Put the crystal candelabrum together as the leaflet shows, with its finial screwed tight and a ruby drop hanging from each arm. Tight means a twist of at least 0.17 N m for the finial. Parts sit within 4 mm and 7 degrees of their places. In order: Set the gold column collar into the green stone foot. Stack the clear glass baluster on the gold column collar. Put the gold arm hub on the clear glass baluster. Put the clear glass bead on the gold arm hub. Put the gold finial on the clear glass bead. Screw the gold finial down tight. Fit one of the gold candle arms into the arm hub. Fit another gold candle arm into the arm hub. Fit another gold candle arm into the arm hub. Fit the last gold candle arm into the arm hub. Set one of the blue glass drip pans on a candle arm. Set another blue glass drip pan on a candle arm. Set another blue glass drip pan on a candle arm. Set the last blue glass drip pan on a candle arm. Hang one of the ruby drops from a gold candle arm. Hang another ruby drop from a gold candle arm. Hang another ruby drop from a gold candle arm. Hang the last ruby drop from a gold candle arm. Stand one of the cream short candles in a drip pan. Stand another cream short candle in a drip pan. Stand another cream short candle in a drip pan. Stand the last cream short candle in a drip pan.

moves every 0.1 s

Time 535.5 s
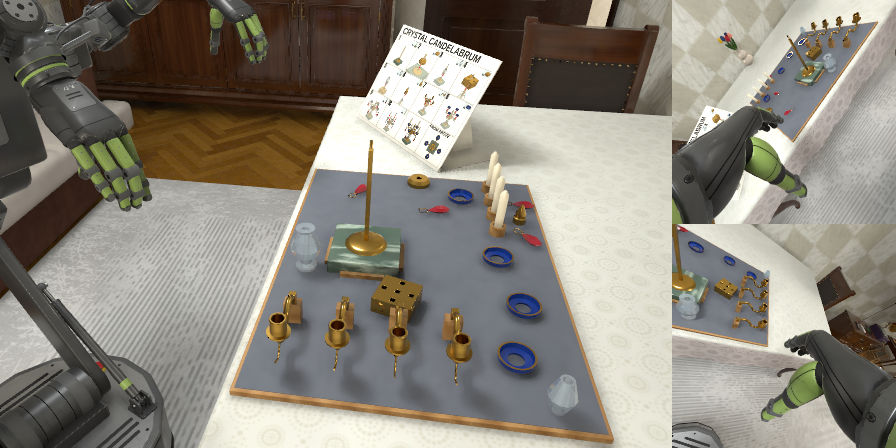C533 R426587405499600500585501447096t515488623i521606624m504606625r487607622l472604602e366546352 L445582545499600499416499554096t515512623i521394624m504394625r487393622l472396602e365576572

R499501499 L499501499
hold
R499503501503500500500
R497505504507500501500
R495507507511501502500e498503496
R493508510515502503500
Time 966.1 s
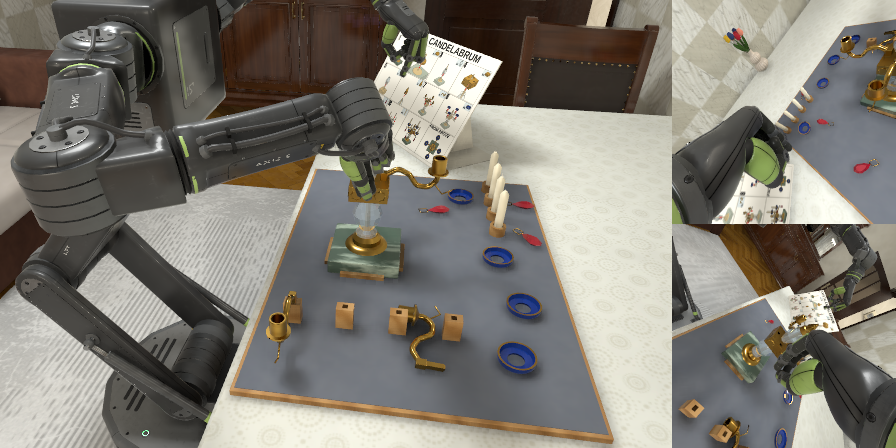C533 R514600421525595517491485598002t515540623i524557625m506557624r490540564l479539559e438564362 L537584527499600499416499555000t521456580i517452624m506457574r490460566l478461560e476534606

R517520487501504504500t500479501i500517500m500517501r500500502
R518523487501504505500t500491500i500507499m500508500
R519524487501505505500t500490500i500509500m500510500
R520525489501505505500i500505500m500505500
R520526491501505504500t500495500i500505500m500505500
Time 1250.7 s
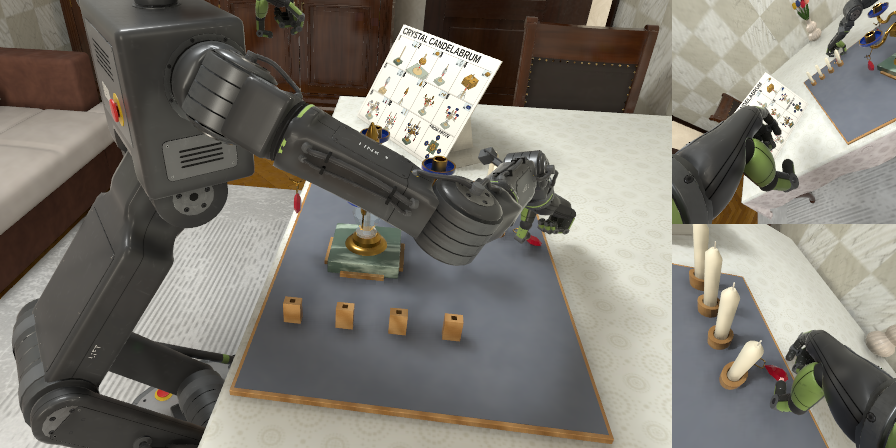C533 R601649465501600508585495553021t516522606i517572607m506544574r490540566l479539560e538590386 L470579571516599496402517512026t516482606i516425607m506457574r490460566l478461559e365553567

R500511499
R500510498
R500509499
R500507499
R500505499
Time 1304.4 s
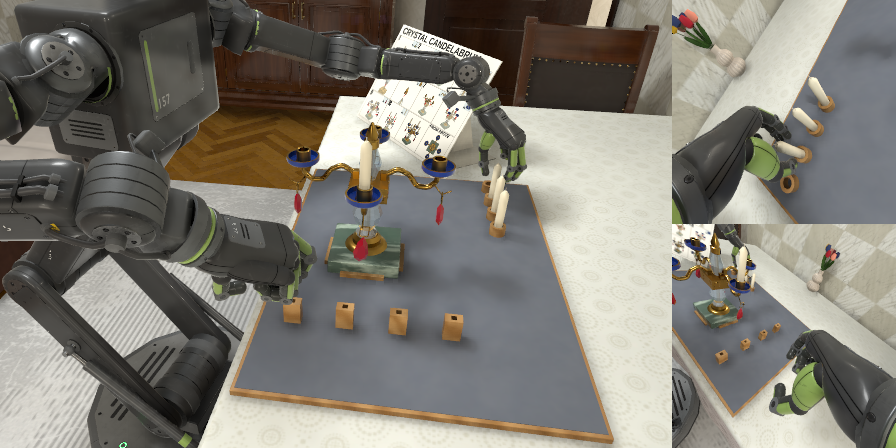C533 R481601367500596527595492530026t516518606i516575607m506543574r490540566l478539560e383561348 L589633504499600500428499569030t515477624i524432626m506431625r490460566l479461559e505588555

Lt500496500i500506500m500505500
Lt500496500i500506500m500505500
Lt500496500i500506500m500505500
Lt499496500i500506500m500505500
Lt499496500i500507500m500505500
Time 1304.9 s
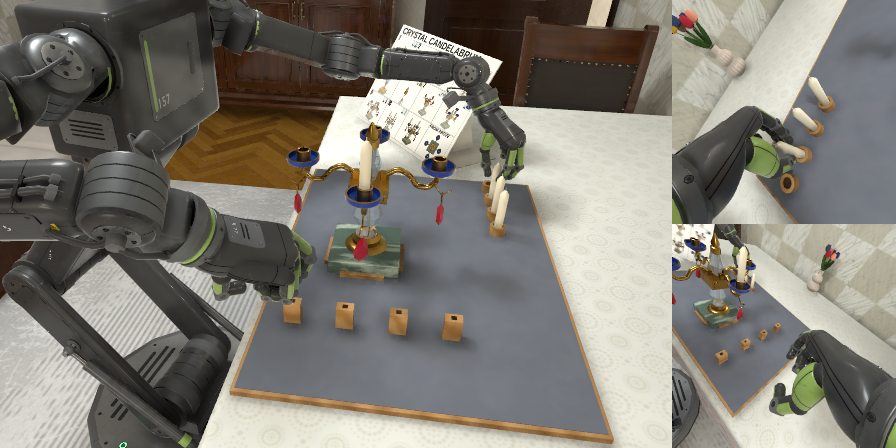C533 R481601367500596527595492530026t516518606i516575607m506543574r490540566l478539560e383561348 L589633504499600500428499569015t515471624i524442626m506439625r490460566l479461559e505588555

Lt500496500i500507499m500505500
Lt501500500i500506499m500505500
Lt501496499i499503499m500501499
Lt501490497i499503498m500501498r500500498l500500499
Lt501486496i499504498m500502498r500500497l500500497
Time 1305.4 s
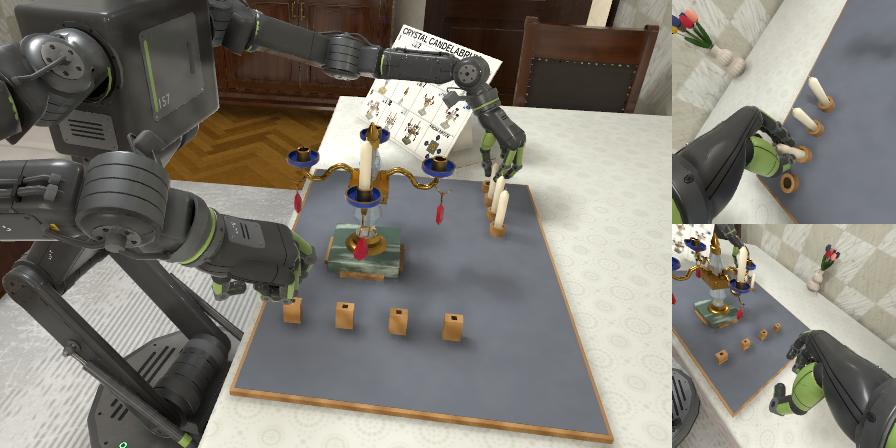C533 R481601367500596527595492530026t516518606i516575607m506543574r490540566l478539560e383561348 L589633504499600500428499569010t515470624i524447626m506442625r490460566l479461559e505588555

Lt501489497m500504498r500500497
Li498506498m499505498r500500497l501500497
Lm499506498r500500497
Lr500500497l501499498
Lm500505498r500500497l500500498
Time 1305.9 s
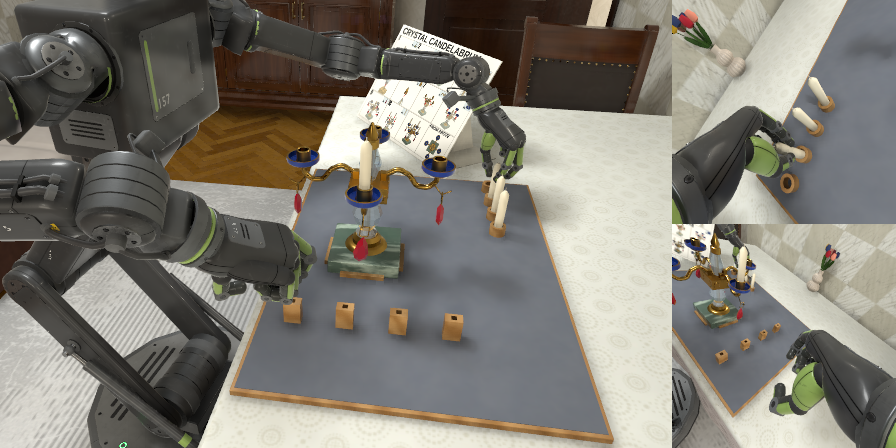C533 R481601367500596527595492530026t516518606i516575607m506543574r490540566l478539560e383561348 L589633504499600500428499569008t515468624i524447625m506442625r490460560l479460554e505588555

hold
Lr500499497l500500498
hold
hold
Lr500499499l500499499
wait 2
L499499501i499505499r499499499l500499500
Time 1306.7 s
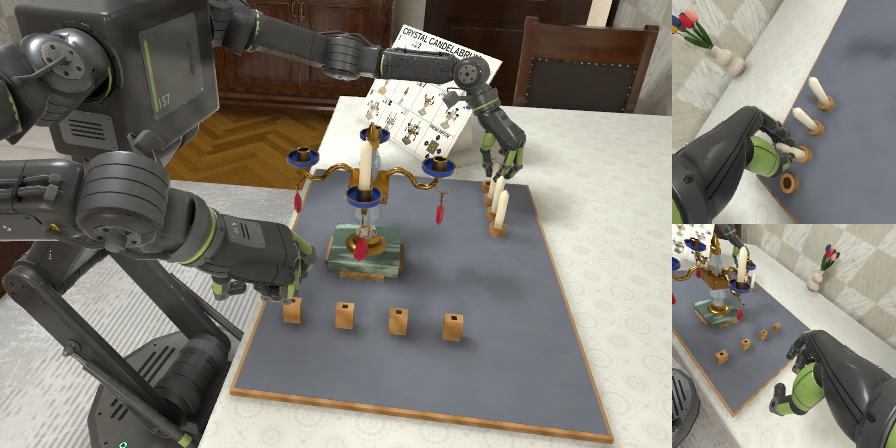C533 R481601367500596527595492530026t516518606i516575607m506543574r490540566l478539560e383561348 L589633504499600500428499569008t515468624i524447625m506442625r490458557l479459551e505588555

L499497501
L499493501
L499490501
L499487501
L500486501
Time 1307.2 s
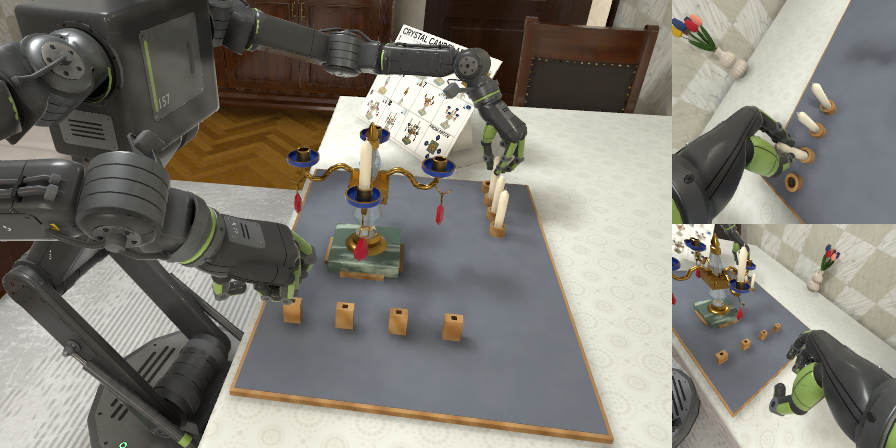C533 R481601367500596527595492530026t516518606i516575607m506543574r490540566l478539560e383561348 L589628504499600500428499569008t515468624i524447626m506442625r490458556l478458551e506586556

L500486501
L500489501
L499493501
L499495501
hold
